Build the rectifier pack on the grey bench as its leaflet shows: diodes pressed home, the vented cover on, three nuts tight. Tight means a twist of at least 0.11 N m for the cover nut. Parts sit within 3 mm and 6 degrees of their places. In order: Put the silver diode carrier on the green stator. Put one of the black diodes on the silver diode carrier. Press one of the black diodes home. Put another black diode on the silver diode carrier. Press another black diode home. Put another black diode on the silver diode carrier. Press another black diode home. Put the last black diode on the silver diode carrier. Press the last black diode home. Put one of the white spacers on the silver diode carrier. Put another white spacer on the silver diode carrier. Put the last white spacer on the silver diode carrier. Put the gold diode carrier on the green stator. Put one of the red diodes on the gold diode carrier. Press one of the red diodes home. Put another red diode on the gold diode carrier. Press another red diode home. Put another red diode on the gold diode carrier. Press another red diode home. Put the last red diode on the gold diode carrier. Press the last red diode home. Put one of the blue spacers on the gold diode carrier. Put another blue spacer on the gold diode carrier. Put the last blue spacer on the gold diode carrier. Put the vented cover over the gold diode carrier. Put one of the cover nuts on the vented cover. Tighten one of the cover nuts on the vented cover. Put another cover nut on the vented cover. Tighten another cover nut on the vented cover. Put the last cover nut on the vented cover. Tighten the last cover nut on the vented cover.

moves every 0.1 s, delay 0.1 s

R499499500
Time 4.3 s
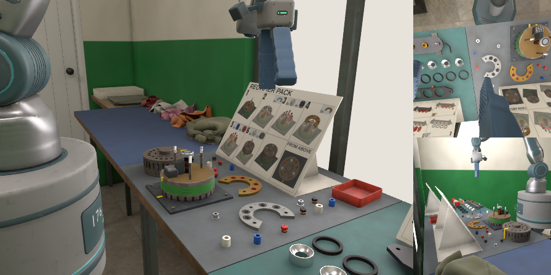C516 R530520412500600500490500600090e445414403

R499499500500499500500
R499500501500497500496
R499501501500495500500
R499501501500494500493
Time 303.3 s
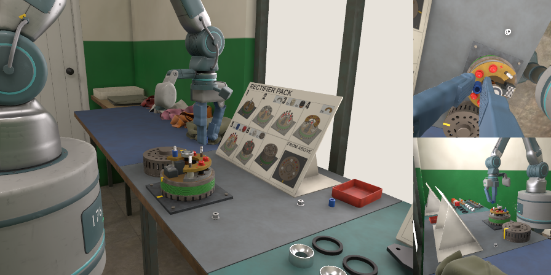C516 R498563461499600498416498446013e452422430

R494505511500501500500
R495506508
R498504504
R499500500501500500500
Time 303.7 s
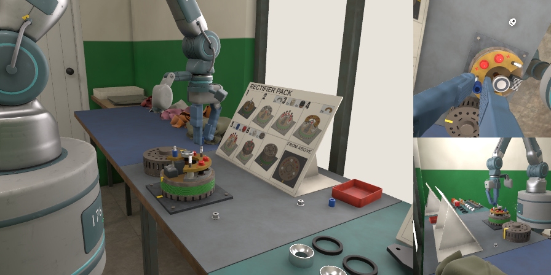C516 R496565466498600498415497448013e453423433

hold
hold
hold
hold
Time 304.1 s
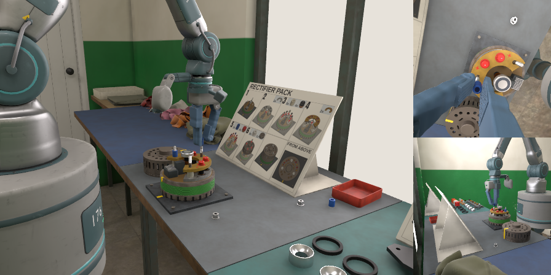C516 R496566466498600499415498448013e453424433

hold
R499499498
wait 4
R500500499
hold
R500501499
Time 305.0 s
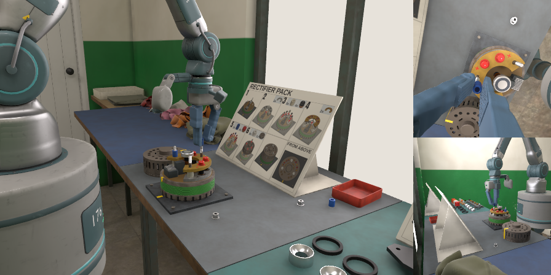C516 R496566466498600499415498448013e453424433

hold
R500500499
hold
hold
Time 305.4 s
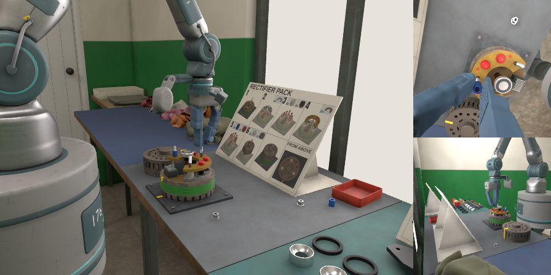C516 R496567466498600499415498448013e454424434

hold
R499499498500500501500
hold
R499500498
R499501499
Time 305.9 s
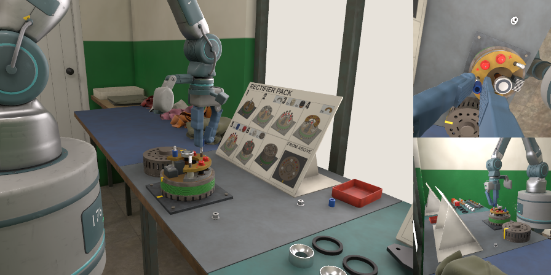C516 R496567466497600499415497447013e454424434

R499501499
R499500499
R499500499
R499501499
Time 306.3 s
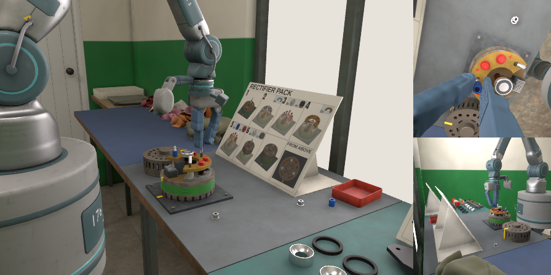C516 R496568466497600498415497448013e455425434

R499501499
R499502499
R499503498
R499504498
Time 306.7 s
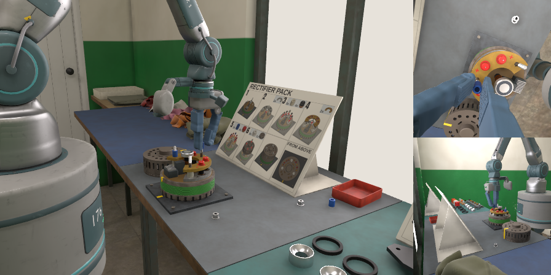C516 R496569466497600498415497448013e455425435

R499503499
R499503499
R499503499
R499503499
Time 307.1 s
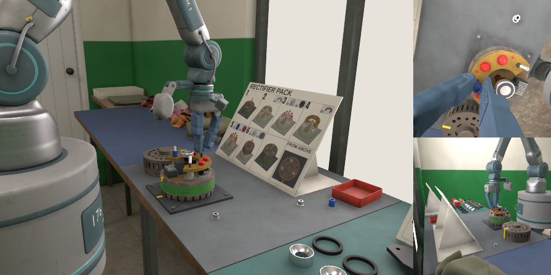C516 R496571466497600498415497448013e456426435

R499503499
R499503499
R499503499
R499503499
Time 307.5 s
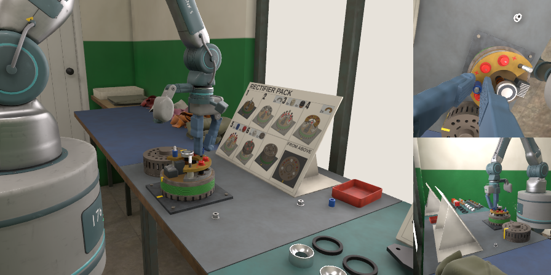C516 R496573466497600498415497448013e457427436

R499503499
R499502499
R499501499
hold
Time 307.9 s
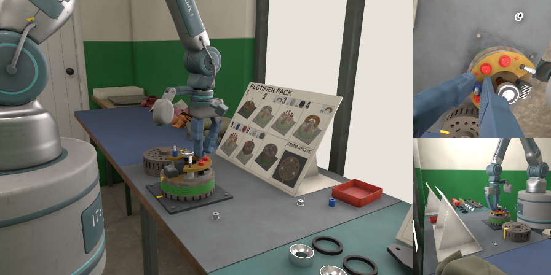C516 R496574466497600498415497448013e458428437

hold
hold
R499498499500500500515
R499498499500500500506
hold
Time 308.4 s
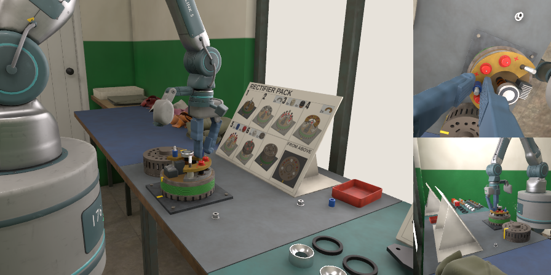C516 R496574466497600498415497448019e458428437

hold
hold
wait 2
R499497499
R499494499
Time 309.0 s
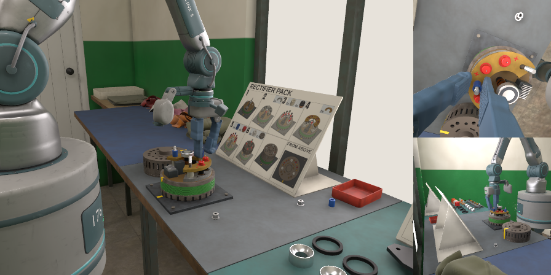C516 R496574466497600498415497448019e458428437

R499491499
R499489499
R500487499
R500486499
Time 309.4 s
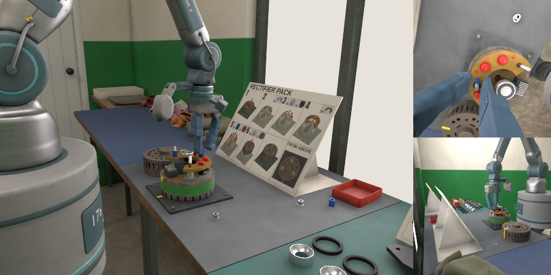C516 R496571466497600498415497448019e457427436

R500486499
R500489499
R499493499
hold
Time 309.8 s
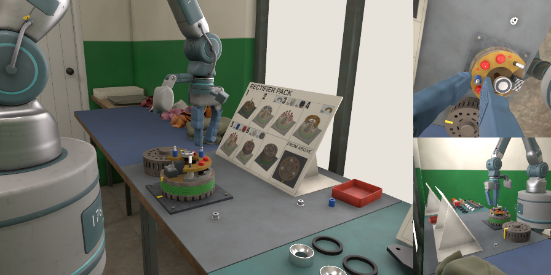C516 R496566466497600498415497448019e454424434

R499499499
hold
R501497498
R505494497
R509493496500501500500
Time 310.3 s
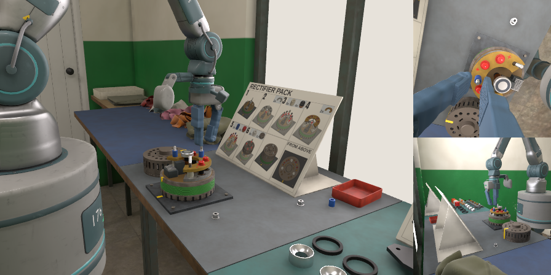C516 R497565466497600498415497447019e454424433

R512495496500504500500
R515496495500506500500
R518497494500508499500
R521496492500509499500
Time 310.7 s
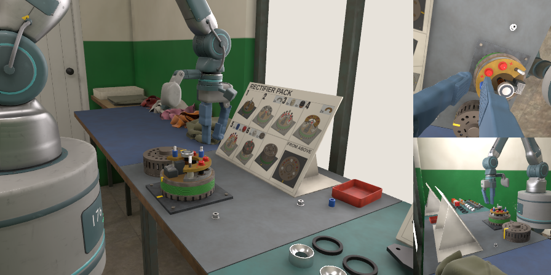C516 R503564464497600499412497453019e455424432

R524496492500510499500
R529497491500511499500
R532498490500511500500
R536499488500512500500
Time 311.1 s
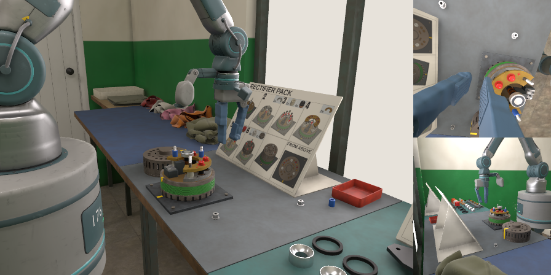C516 R514563461497600499406497467019e460426430

R539499487500513499500
R541501487500514498500
R543503486500514498500
R545506486500514499500
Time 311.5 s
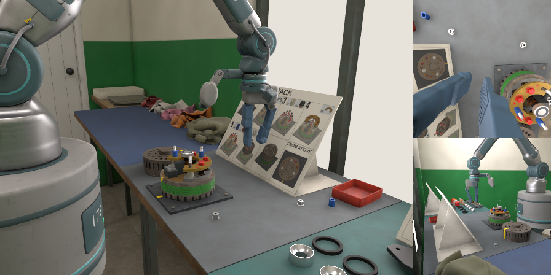C516 R531563456498600499401498486019e469432428

R546508486500515499500
R545510486500515499500
R543512487500515498500
R541514487500514498500
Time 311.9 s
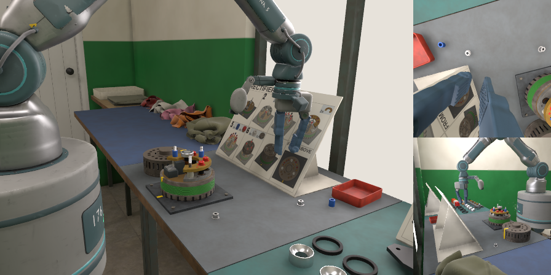C516 R551568450498600500400498509019e481442426

R539516487500514498500
R536517488500513498500
R532517489500512499500
R528517491500511499500
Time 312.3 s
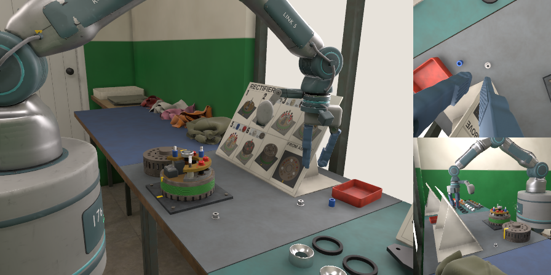C516 R568575444499600500404499528019e492454423

R524517492500511499500
R519517493500510498500
R513518495500509498500
R507517497500508499500
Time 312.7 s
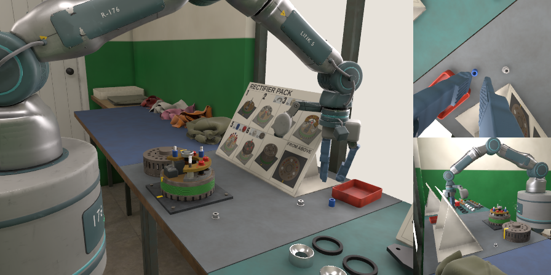C516 R578583441499600500410499543019e499466422

R503516498500508499500
R502514499500506499500
R500512500
R500508500
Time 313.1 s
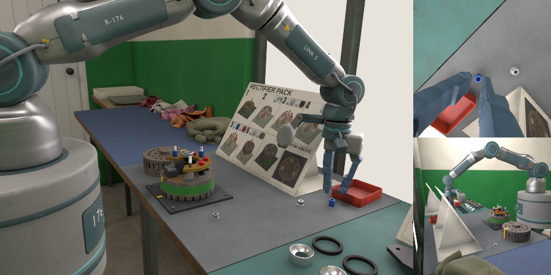C516 R579590441500600500415500552019e501473422

hold
hold
hold
R498499499
hold
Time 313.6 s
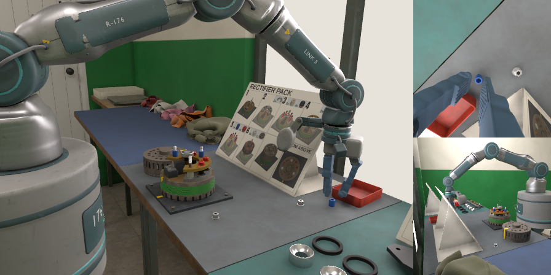C516 R580592441500600500415500552019e502474422

R499500499
R499500499
R498502499
R498502499
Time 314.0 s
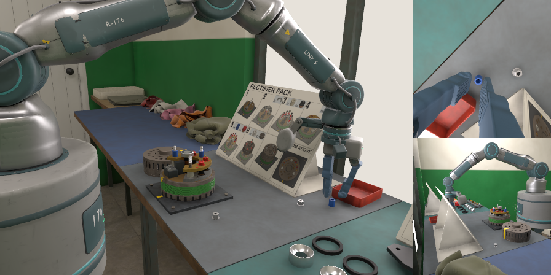C516 R579593441500600500415500552019e502474422

R498502499
R498501499
hold
R499499500
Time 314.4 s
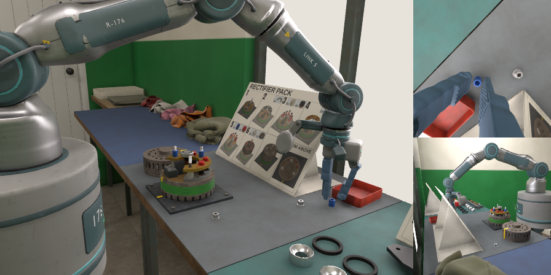C516 R579594441500600500415500552019e502475422

hold
hold
R499500500
R499501500
R500503500
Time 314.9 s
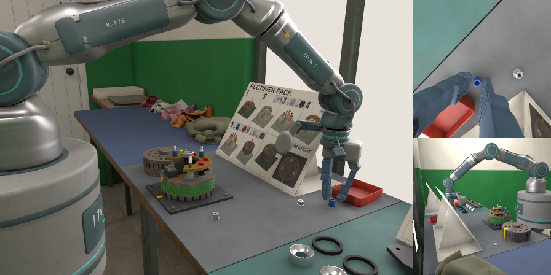C516 R579595441500600500415500552019e502475422

R500504500
R499505499
R498505499
R499504499
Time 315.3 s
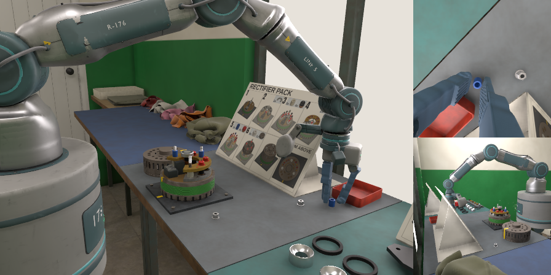C516 R579597441500600500415500552019e503477423

R499503499
R499502499
R499501499
hold
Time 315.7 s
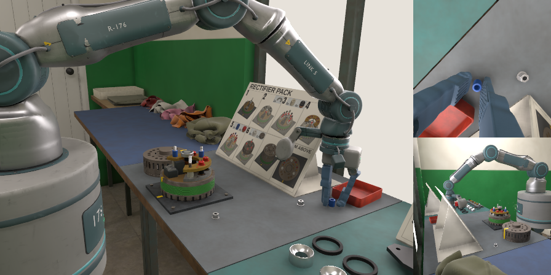C516 R579599441500600500415500552019e503478423

hold
R499499499
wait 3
R499499500501500500496
hold
hold
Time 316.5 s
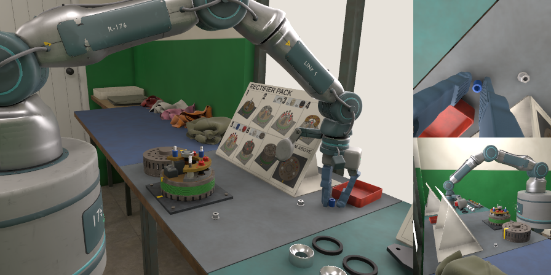C516 R579599441500600500414500552019e504479422

hold
R499498499500500500495
hold
hold
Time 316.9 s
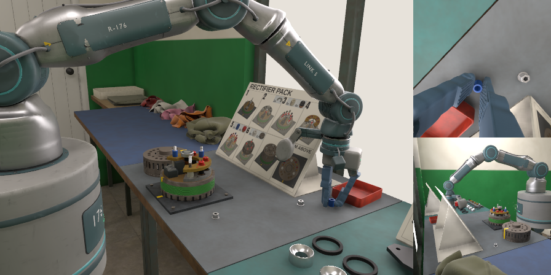C516 R579599441500600500415500552013e504479422

hold
R499499500500500500496
hold
hold
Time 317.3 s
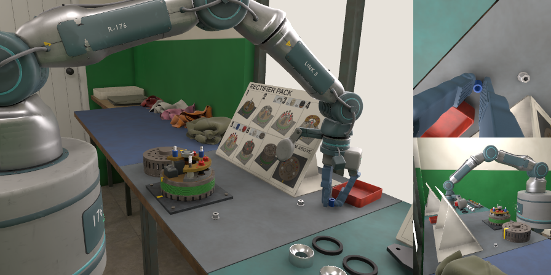C516 R579599441500600500415500552013e504479422

hold
R499493499
R499487499
R498483499500502500500
R497483499500504500500
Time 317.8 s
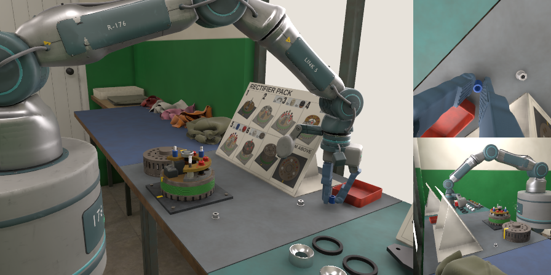C516 R579596441500600500415500552013e503477422

R495482500500505500500
R494479500500505500500
R489477500500506500500
R485476501500507500500
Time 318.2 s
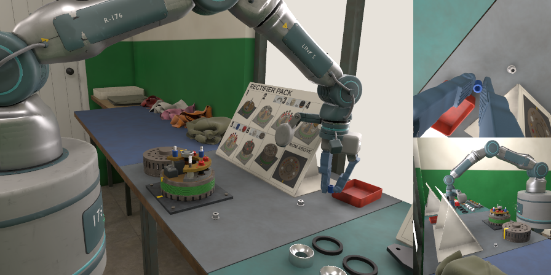C516 R577588441500600500419500558013e501471422

R478476502500507501500
R473476502500507501500
R468477502500508501500
R464478503500509500500
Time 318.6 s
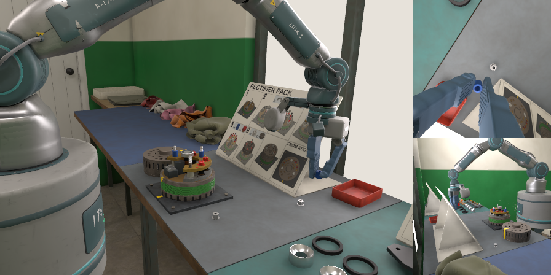C516 R568579442500600500426500567013e495459422

R460479503500509501500
R457480504501509501500
R454481504501509501500
R452482504500510501500
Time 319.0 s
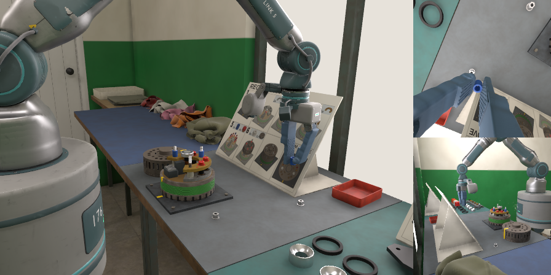C516 R551571444500600501436499576013e484444422

R451484504500510501500
R451487504500510501500
R453490503500510501500
R454492503501509501500
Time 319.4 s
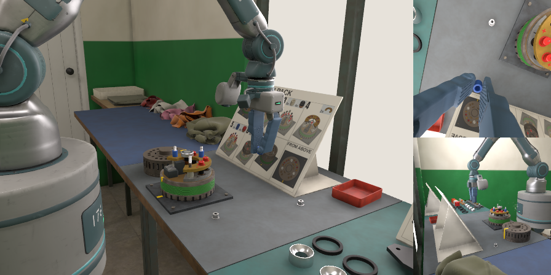C516 R530565446500600501448499585013e471431422

R456495503501509501500
R458496503500509501500
R461497503500508501500
R464498502501508501500
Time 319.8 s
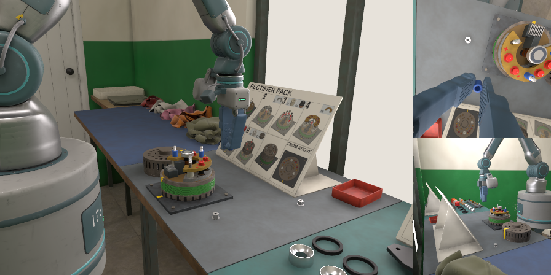C516 R512563448500600501460499592013e460424422

R468500502501507501500
R471500502500507501500
R474500502500506500500
R477501502500506500500
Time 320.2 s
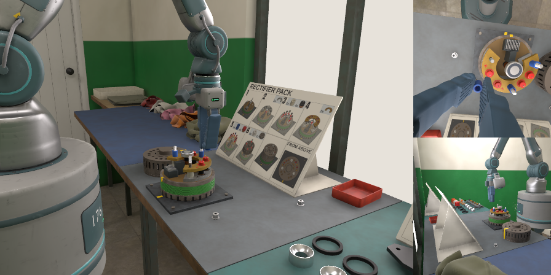C516 R499563449500600501470498595013e453420423

R480501501501505500500
R483502501501504500500
R487504500
R490505500
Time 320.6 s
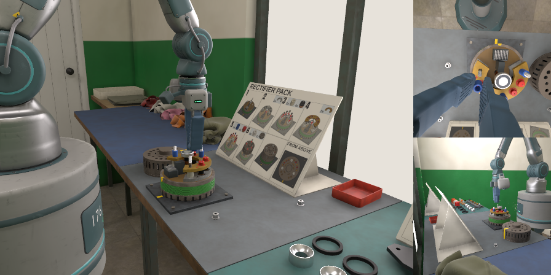C516 R491564450500600502477498597013e449418423

R494504500
hold
hold
hold
R499499498
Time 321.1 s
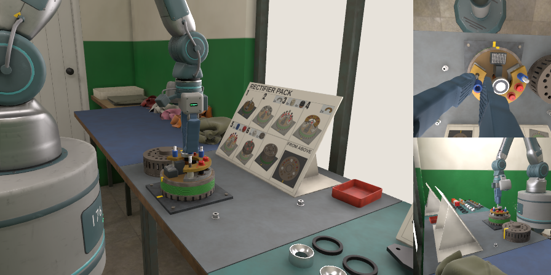C516 R490566450500600502477498597013e449419424

hold
R499500497
R498500496500500501500
R498500497
R499500498
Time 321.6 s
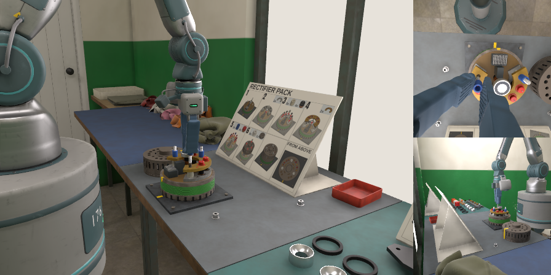C516 R489567449499600502477498597013e450419424

R499500498
hold
hold
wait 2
R499499500501500499500
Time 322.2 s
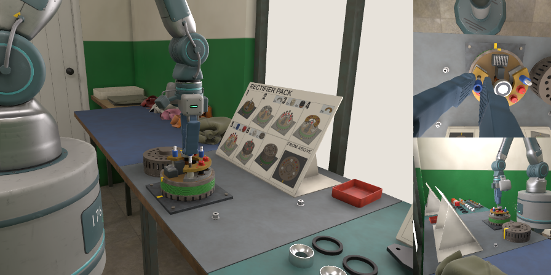C516 R489567449499600502477498597013e450419424

R499500500
hold
R498501499
hold
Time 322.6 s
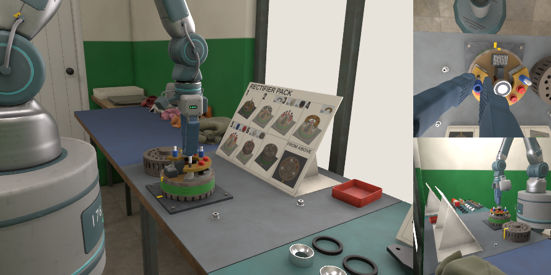C516 R489567449500600503477497597013e450419424

R499501499
R499501499
R499502499
R499502499
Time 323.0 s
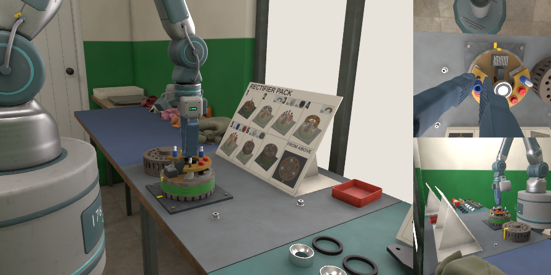C516 R489568449500600503477497597013e451420425

R499503499
R499503500
R499503500
R499503499
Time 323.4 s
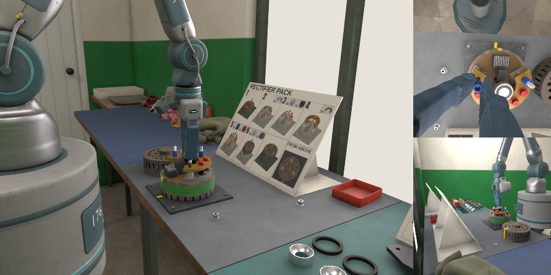C516 R489570449500600503477497597013e452420425

R499504499
R499504499
R499503499
R499503499
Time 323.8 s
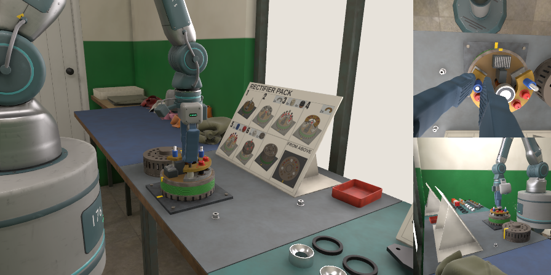C516 R489572449500600503477497597013e454421426

R499503499
R499503499
R499503500
R499502500
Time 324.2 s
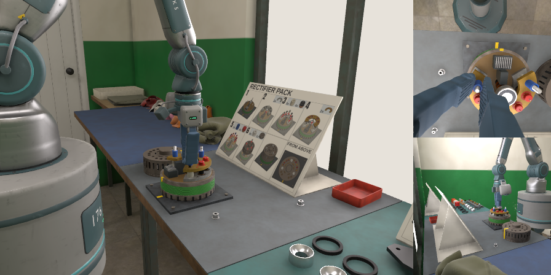C516 R489574449500600503477497597013e455422427

hold
hold
R499499499500500500515
R499499499500500500506
hold
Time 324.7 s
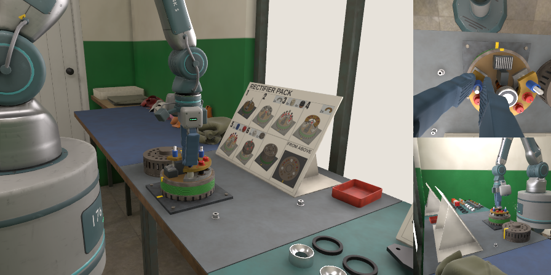C516 R489574449500600503477497597013e456423428

hold
hold
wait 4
R499498499
R499496499
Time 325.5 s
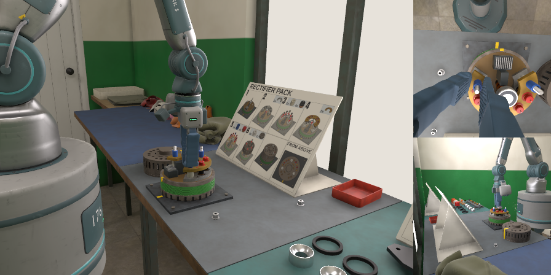C516 R489574449500600503477497597019e456423428

R499493499
R499490499
R499488498
R500487498
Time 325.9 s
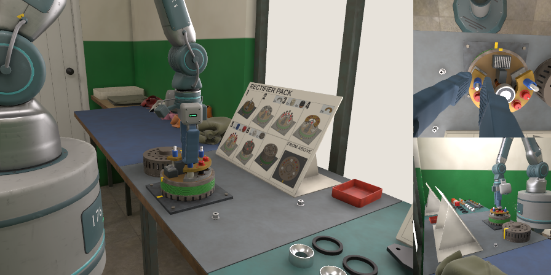C516 R489571449500600503477497597019e454422427

R500486498
R499487499
R499492499
R499497499
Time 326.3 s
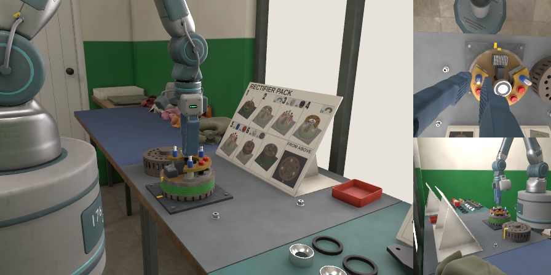C516 R489566449500600503476497597019e450419424

hold
hold
R497495503
R496492507
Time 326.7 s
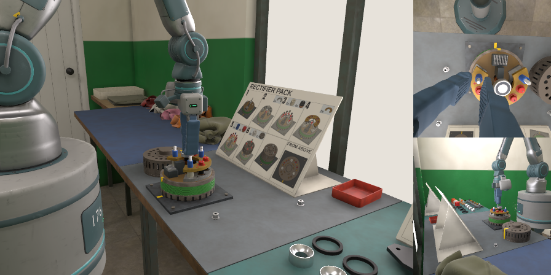C516 R489566449500600503477497597019e449419424

R494492512
R493495516
R491496521
R490496525501500501504
